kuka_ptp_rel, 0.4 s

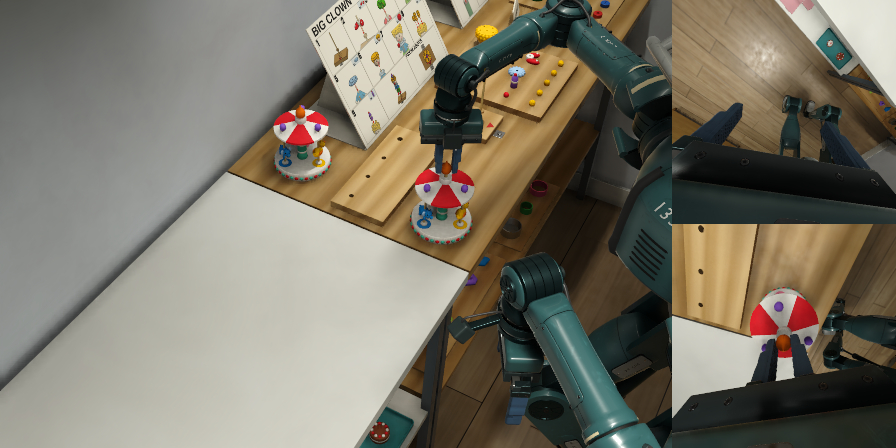R joints 91 69 -88 116 -88 92 134, 397 -307 158, 0 0 -100, -100 -5 0, 19. L joints 94 63 -73 127 -76 105 -114, 340 240 242, 0 0 -100, 0 -100 0, 110. Torso joints 355. Base. Camera 541 959 1261, 4 -71 -71, -100 -5 -1

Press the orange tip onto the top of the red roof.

R: PTP_REL {A1 -0.68, A2 -0.11, A3 -0.36, A4 -0.04, A5 -0.65, A6 -0.78, A7 0.05}
R: GRIP(0.3)
